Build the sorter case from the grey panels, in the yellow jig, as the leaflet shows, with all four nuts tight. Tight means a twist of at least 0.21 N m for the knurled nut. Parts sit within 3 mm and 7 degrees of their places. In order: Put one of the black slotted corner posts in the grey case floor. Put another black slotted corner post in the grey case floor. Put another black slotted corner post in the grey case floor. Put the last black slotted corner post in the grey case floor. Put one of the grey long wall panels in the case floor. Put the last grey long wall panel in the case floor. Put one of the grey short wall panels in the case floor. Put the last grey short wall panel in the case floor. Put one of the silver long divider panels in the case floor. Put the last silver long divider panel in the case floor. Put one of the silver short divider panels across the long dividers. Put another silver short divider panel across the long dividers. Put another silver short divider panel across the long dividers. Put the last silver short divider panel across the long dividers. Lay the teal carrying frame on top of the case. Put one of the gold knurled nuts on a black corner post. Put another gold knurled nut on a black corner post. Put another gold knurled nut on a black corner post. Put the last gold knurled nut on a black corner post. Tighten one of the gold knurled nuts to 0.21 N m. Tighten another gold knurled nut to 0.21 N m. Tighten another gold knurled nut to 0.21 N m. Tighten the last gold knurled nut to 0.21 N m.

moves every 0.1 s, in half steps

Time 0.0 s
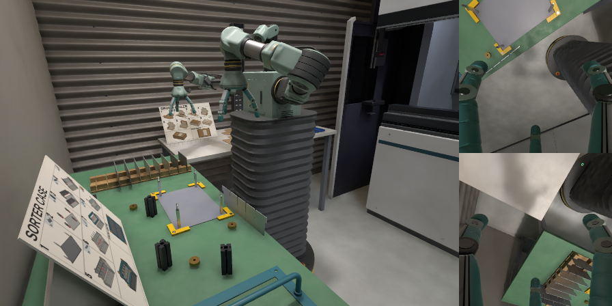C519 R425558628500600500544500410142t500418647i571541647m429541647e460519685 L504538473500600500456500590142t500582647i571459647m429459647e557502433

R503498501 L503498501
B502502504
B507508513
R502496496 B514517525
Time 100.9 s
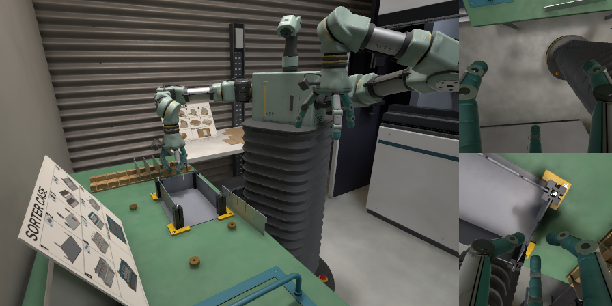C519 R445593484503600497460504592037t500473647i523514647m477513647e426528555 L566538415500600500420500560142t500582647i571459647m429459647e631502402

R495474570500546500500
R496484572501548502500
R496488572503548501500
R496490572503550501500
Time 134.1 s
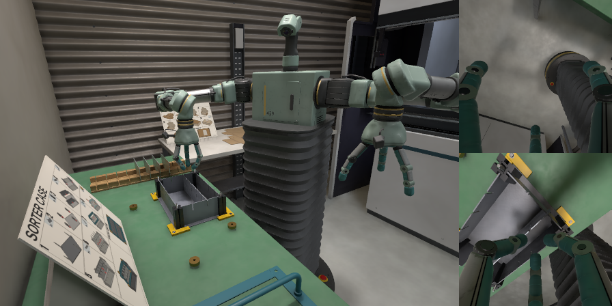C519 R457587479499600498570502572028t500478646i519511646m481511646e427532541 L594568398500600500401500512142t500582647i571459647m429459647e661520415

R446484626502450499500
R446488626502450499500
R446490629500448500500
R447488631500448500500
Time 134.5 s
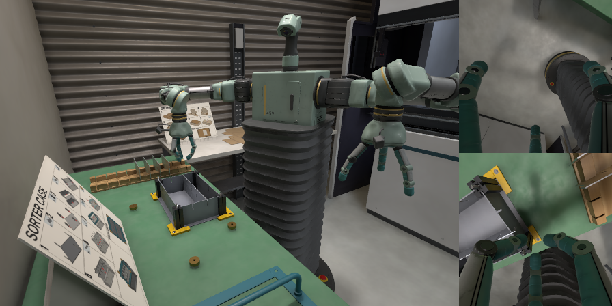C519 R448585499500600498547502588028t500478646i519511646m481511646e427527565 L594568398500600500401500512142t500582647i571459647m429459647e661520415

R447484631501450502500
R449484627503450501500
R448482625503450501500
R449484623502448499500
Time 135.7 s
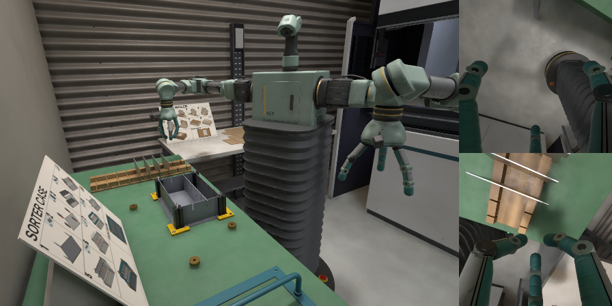C519 R422579560501600499464502593028t500478646i519511646m481511646e456521621 L593568398500600500401500512142t500582647i571459647m429459647e661520415

R451488626501448502500
R454490627501448502500
R451488626501448502500e542476529
R451486626501448502500e534482522
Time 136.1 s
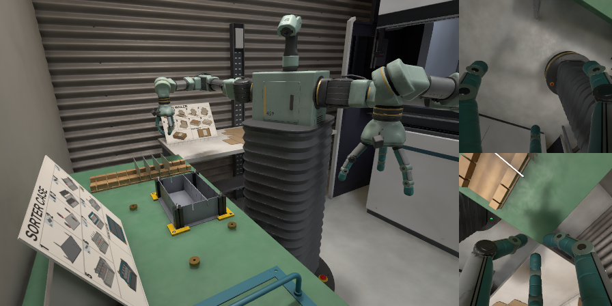C519 R414577581501600499439501579028t500478646i519511646m481511646e466517628 L593568398500600500401500512142t500582647i571459647m429459647e660520415

R451484619501452502500
R457484604501458502500
R466488585503466501500
R476490565501474502500
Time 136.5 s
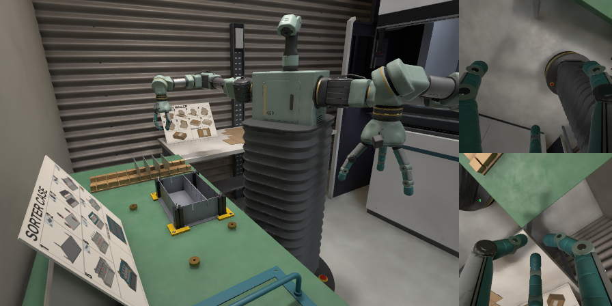C519 R407576597501600499423501563028t500478646i519511646m481511646e469514630 L593568398500600500401500512142t500582647i571459647m429459647e660520415

R484494544501482502500
R494494525
hold
hold
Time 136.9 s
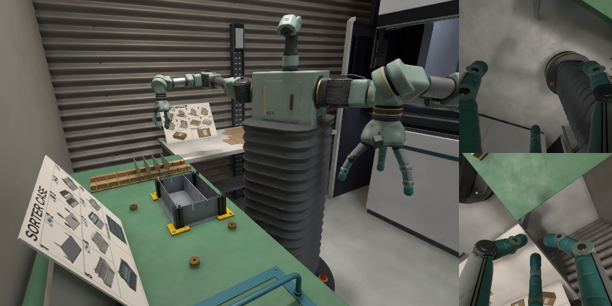C519 R405575602500600499419500559028t500478646i519511646m481511646e470513630 L593568398500600500401500512142t500582647i571459647m429459647e660520415

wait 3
R503498501
R503498498
hold
hold
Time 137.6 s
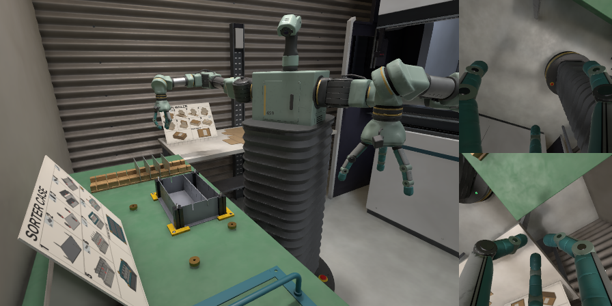C519 R406575601500600500419500559028t500478646i519511646m481511646e470513630 L593568398500600500401500512142t500582647i571459647m429459647e660520415

hold
hold
B499498505
B497493514
B495488524
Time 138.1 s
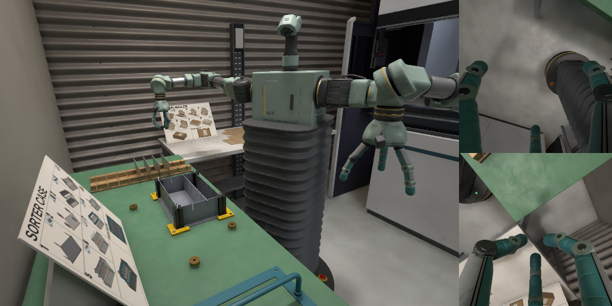C519 R404575599500600500418500557028t500478646i519511646m481511646e467513629 L595568399500600500400500510142t500582647i571459647m429459647e662520418

B493484534
B491480543
R500500504 B490475552
B489471559
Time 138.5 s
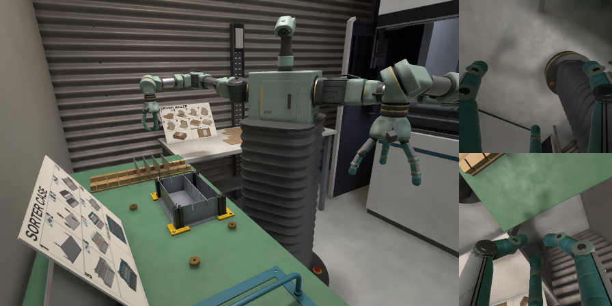C519 R392575587500600499412500547028t500478646i519511646m481511646e451513624 L606568412500600500400500498142t500582647i571459647m429459647e670520438

B488468566
B487465572
B486463576
B485462579
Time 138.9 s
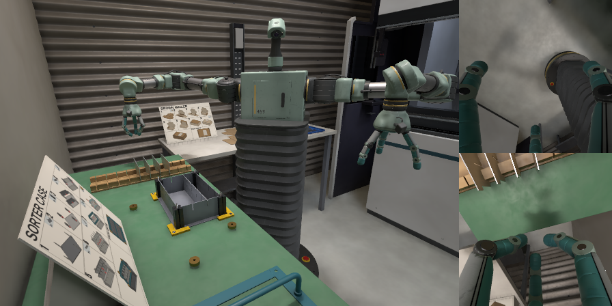C519 R375575562500600500404500527028t500478646i519511646m481511646e425513611 L621568435500600500403500477142t500582647i571459647m429459647e677520474

B485461581
B486460582
B486460582
B486462580
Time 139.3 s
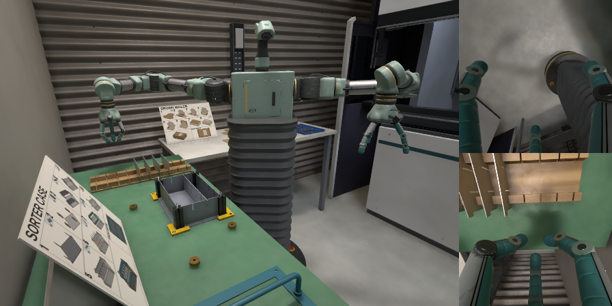C519 R362575529500600500400500503028t500478646i519511646m481511646e398513589 L631568466500600500411500454142t500582647i571459647m429459647e677520517

B486464576
B487466571
B488468566
B489471559
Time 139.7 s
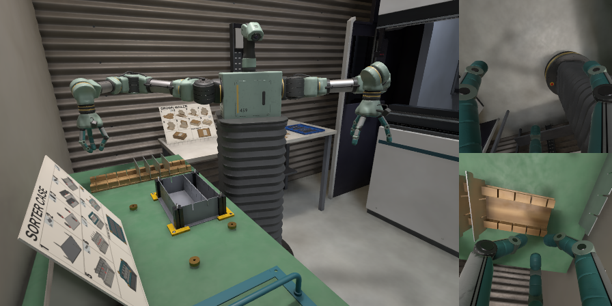C519 R357575499500600500402500482028t500478646i519511646m481511646e380513564 L634568494500600500423500436142t500582647i571459647m429459647e668520554

B490475552
B491480543
B493484534
B495489524
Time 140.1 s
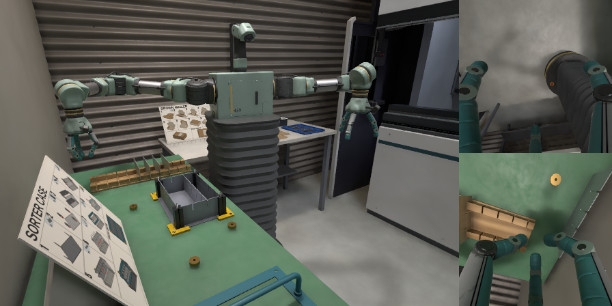C519 R357575479501600500405500469028t500478646i519511646m481511646e372513548 L632568511500600500432500427142t500582647i571459647m429459647e658520576

B497493514
hold
hold
hold
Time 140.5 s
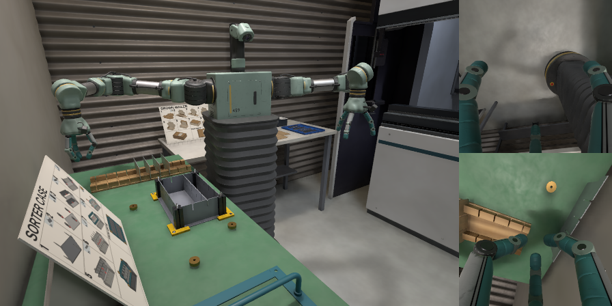C519 R358575476500600500406500467028t500478646i519511646m481511646e371513545 L632568514500600500434500425142t500582647i571459647m429459647e656520579

hold
hold
R485508490499496503500t500497500i502501500m497502500
R471520478497494506500i503502500
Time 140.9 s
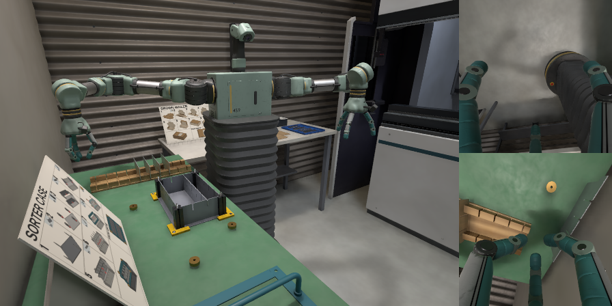C519 R357575476500600500406500466029t500477646i519511646m481511646e371513544 L632568514500600500434500425142t500582647i571459647m429459647e656520579

R455532459495490512500
R445540449495488515500
R437548440493486516500
R431552438493486516500
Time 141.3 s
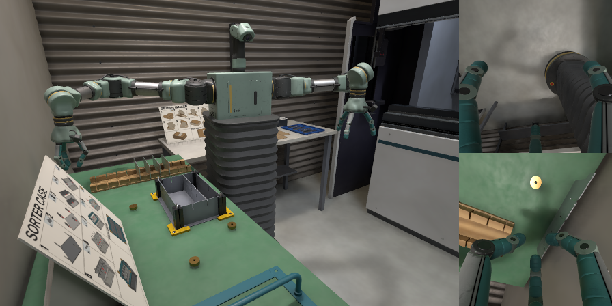C519 R349582468494600497408493461035t500475647i522513646m479513646e370515537 L632568514500600500434500425142t500582647i571459647m429459647e656520579

R435552445493486516500e503532445
R446550455492488514500
R461542469494492510500
R476534482495494507500
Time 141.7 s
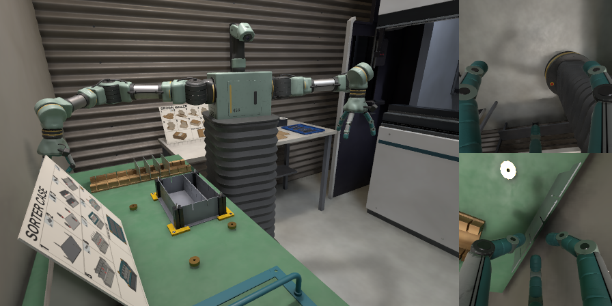C519 R339591459487599493412485455035t500475647i522513646m478513646e371520528 L632568514500600500434500425142t500582647i571459647m429459647e656520579

R489520493
hold
hold
R501498502
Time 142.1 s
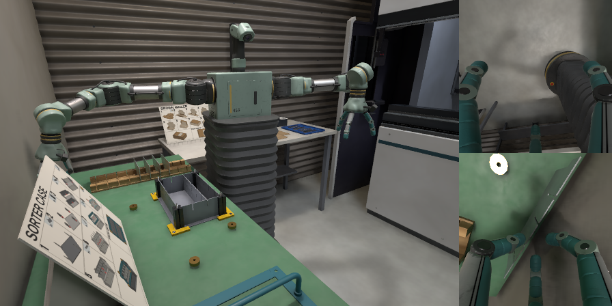C519 R338594458485599491413483454035t500475647i522513646m478513646e371521527 L632568514500600500434500425142t500582647i571459647m429459647e656520579

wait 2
R501510502
R503524501
R503536501
R502542499
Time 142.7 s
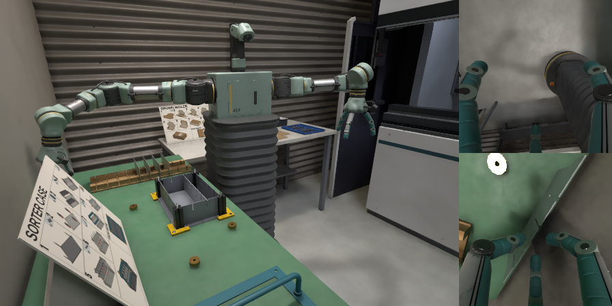C519 R338597458485599491413483454035t500475647i522513646m478513646e371521526 L632568514500600500434500425142t500582647i571459647m429459647e656520579

R503538501500502500500
R502532503
R502518503
hold
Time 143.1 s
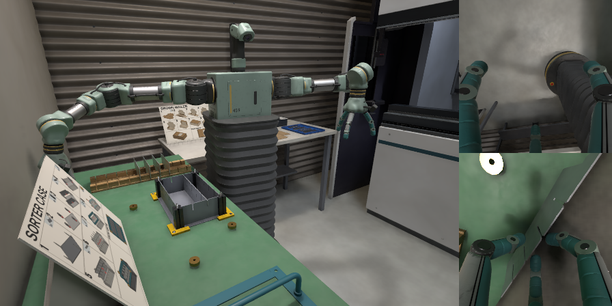C519 R338603458485599492413483455035t500475647i522513646m478513646e371522524 L632568514500600500434500425142t500582647i571459647m429459647e656520579

hold
hold
Rt500504500i497498500m503498500
Rt500505500i496498500m504497500
Rt500505500i496498500
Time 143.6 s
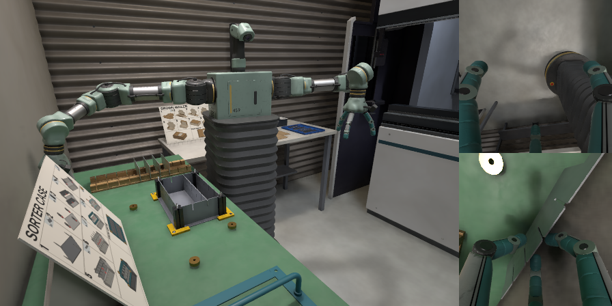C519 R338603458485599492413483455030t500478647i520512647m480512646e371522524 L632568514500600500434500425142t500582647i571459647m429459647e656520579

Rt500505500i496498500m504497500
Rt500505500i496497500m504498500
Rt500505500i496497500m504498500
Rt500505500i496497500m504498500
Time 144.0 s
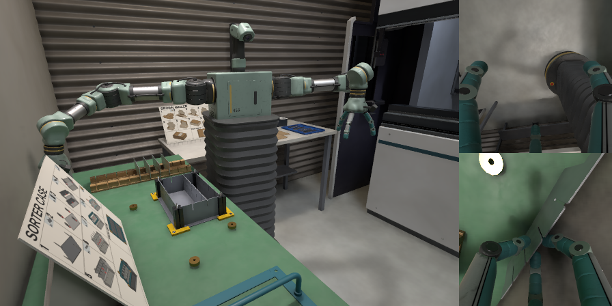C519 R338603458485599492413483455019t500484647i516509647m485509647e371522524 L632568514500600500434500425142t500582647i571459647m429459647e656520579

Rt500505500i496498500m504498500
Rt500505500i496498500m504498500
Rt500505500i495498500m504497500
Rt500505500i495498500m504497500
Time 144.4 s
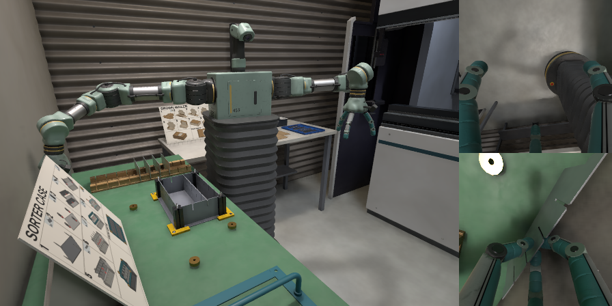C519 R338603458485599492413483455009t500490647i511507647m489507647e371522524 L632568514500600500434500425142t500582647i571459647m429459647e656520579

Rt500501500i495497500m505497500
Rt500499499i495496499m505497499
Rt500499499i495496499m506496499
Rt500506498i495496497m505496497
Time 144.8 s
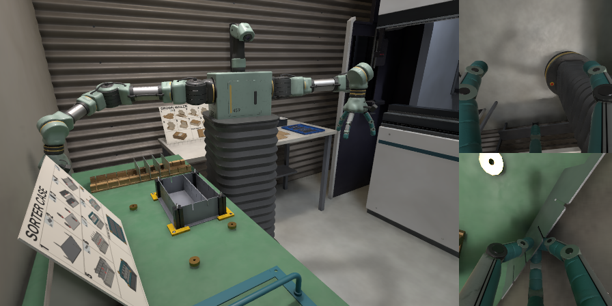C519 R338603458485599492413483455003t500488647i507504647m493505647e371522524 L632568514500600500434500425142t500582647i571459647m429459647e656520579

Rt500513495i489493492m512493492
Rt500518491i482489486m518489486
Rt500518490i481488485m519488485
Rt500518490
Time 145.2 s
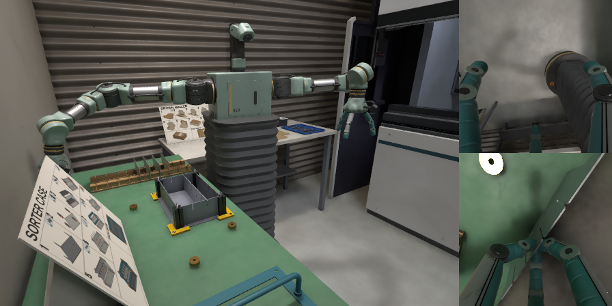C519 R338604458485599492413483455000t500491647i506504646m495504646e371522524 L632568514500600500434500425142t500582647i571459647m429459647e656520579

hold
hold
R503492501
hold
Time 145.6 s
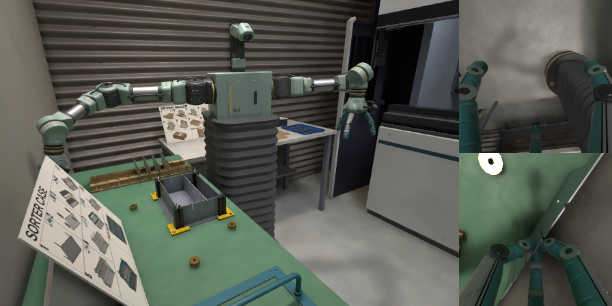C519 R338603457485599492413483455000t500492647i506504646m495504646e371522524 L632568514500600500434500425142t500582647i571459647m429459647e656520579

hold
hold
hold
R502480503
R505462504
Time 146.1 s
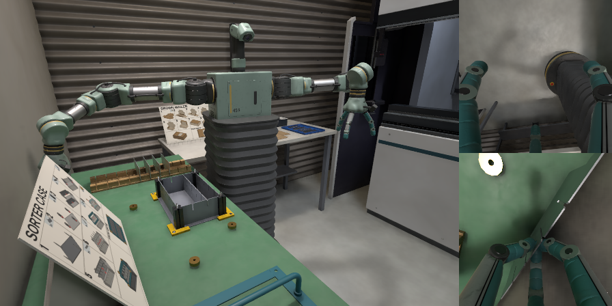C519 R338603457485599492413483455000t500492647i506504646m495504646e371522524 L632568514500600500434500425142t500582647i571459647m429459647e656520579

R533442509
R564428514501500497500e494484538
R598430521502500496500e494486545
R619438525502500496500
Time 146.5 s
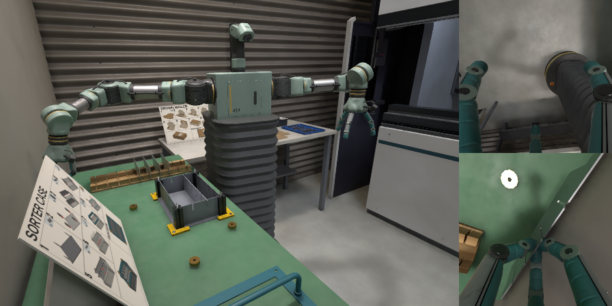C519 R346594459486599492412484454000t500492647i506504646m495504646e371520530 L632568514500600500434500425142t500582647i571459647m429459647e656520579

R632450527502500496500
R636460527502500496500
R640466525503500494500
R642470521503498494500e501498497
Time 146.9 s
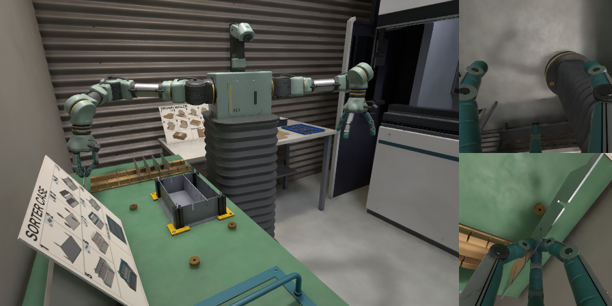C519 R368587463488599493412486454000t500492647i505504646m495504646e370517536 L632568514500600500434500425142t500582647i571459647m429459647e656520579

R645470515503498494500e502502483
R647468509503500494500e501512467
R646468505503500494500
R642466501503500494500
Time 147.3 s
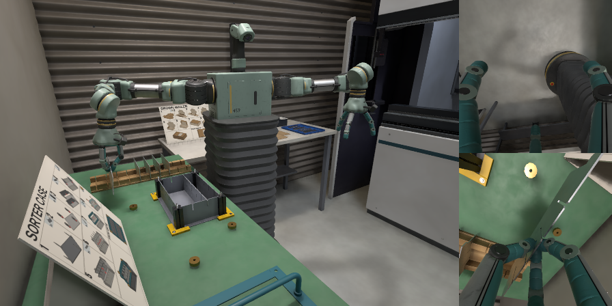C519 R391582464491599495412490454000t500492647i505504646m495504646e370518532 L632568514500600500434500425142t500582647i571459647m429459647e656520579

R639468495
R637470489504500495500
R638472482504500495500
R638472475503500494500
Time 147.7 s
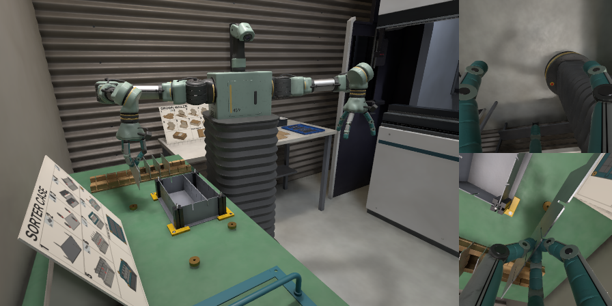C519 R414578462493600497412493453000t500492647i505504646m495504646e373520518 L632568514500600500434500425142t500582647i571459647m429459647e656520579

R638474470503498494500
R639478468
R640486467504500495500
R636496467503500494500
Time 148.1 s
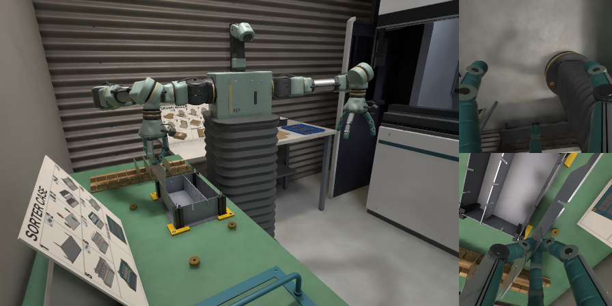C519 R437575457496600498412496453000t500492647i505504646m495504646e381524497 L632568514500600500434500425142t500582647i571459647m429459647e656520580

R617514471
R591532477
R556542488501500497500
R529542497
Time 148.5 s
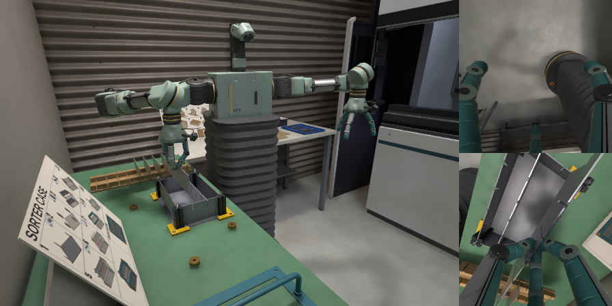C519 R453579452498600500412498453000t500492647i505504646m495504646e391528482 L632568514500600500434500425142t500582647i571459647m429459647e656520580

R510528501
hold
hold
hold
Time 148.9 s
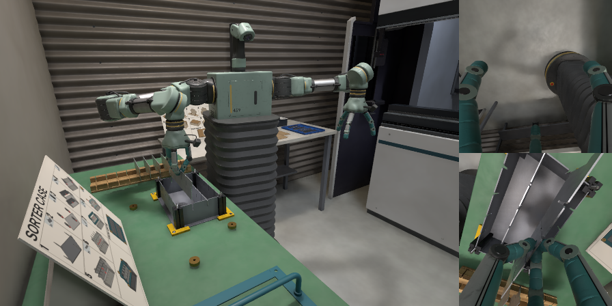C519 R455583452499600500412499453000t500492647i505504646m495504646e392530482 L632568514500600500434500425142t500582647i571459647m429459647e656520580

hold
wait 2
R497498502
R495498503
hold
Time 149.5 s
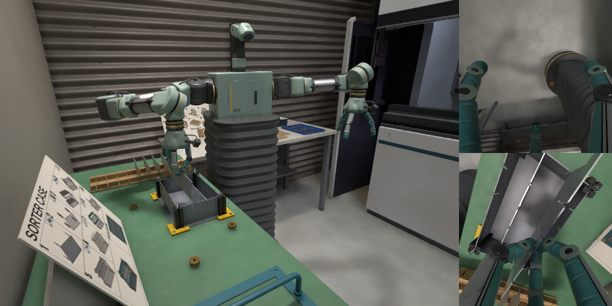C519 R455583452499600500412499453000t500492647i505504646m495504646e391530482 L632568514500600500434500425142t500582647i571459647m429459647e656520580

hold
hold
R499498503
R500500500502500496500
R501502497505500493500
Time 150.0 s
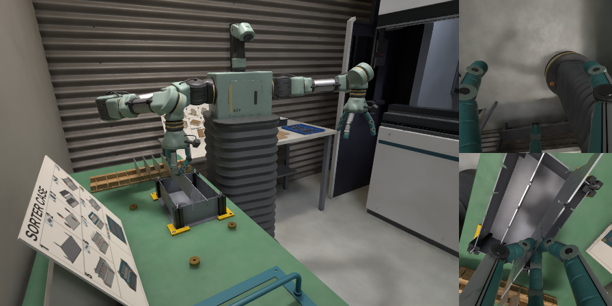C519 R454584452499600500412499453000t500492647i505504646m495504646e391530482 L632568514500600500434500425142t500582647i571459647m429459647e656520580

R501506497
R500508500
R498510501
R498512501
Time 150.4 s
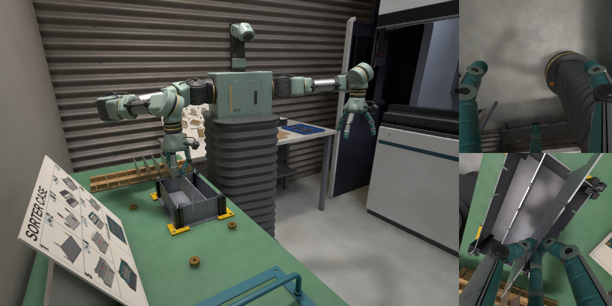C519 R455585452502600502412503453000t500492647i505504646m495504646e391531483 L632568514500600500434500425142t500582647i571459647m429459647e656520580

R499512503
R499512503
R499508503
hold
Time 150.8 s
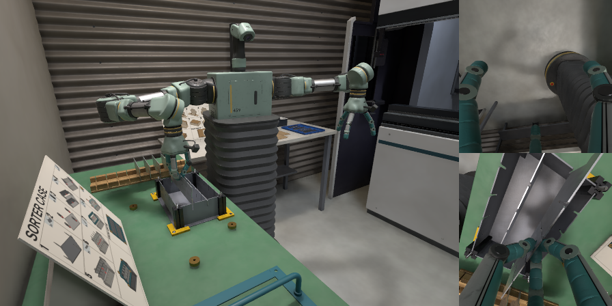C519 R454588452502600502412503453000t500492647i505504646m495504646e391532483 L632568514500600500434500425142t500582647i571459647m429459647e656520580

hold
hold
R499506503
R499516503
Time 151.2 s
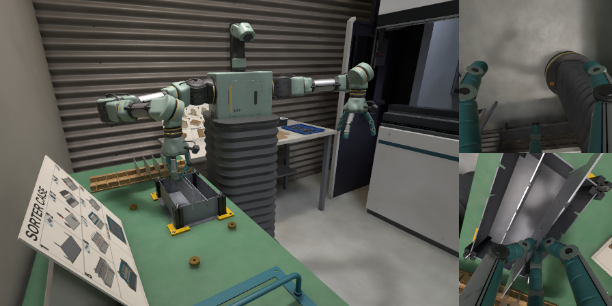C519 R454589452502600502412503453000t500492647i505504646m495504646e391532483 L632568514500600500434500425142t500582647i571459647m429459647e656520580

R498528504
R498534501501500497500e502504499
R499534503e502504499
R499528503e503506498
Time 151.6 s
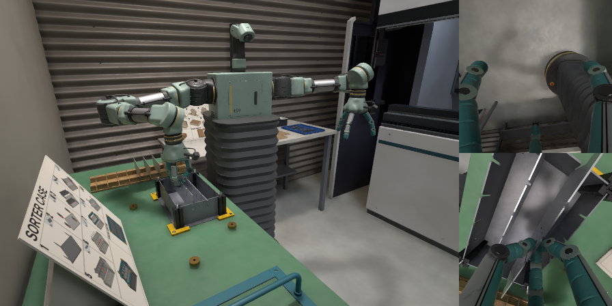C519 R454595452503600503412504453000t500492647i505504646m495504646e390533483 L632568514500600500434500425142t500582647i571459647m429459647e656520580

R499522503
R499518503
R499518503
R499518503
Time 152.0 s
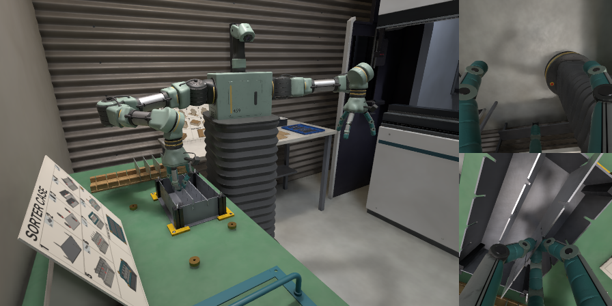C519 R454598452503600503412504453000t500492647i505504646m495504646e390534484 L632568514500600500434500425142t500582647i571459647m429459647e656520580

R499520503
R499520503
R499518503
R499514503
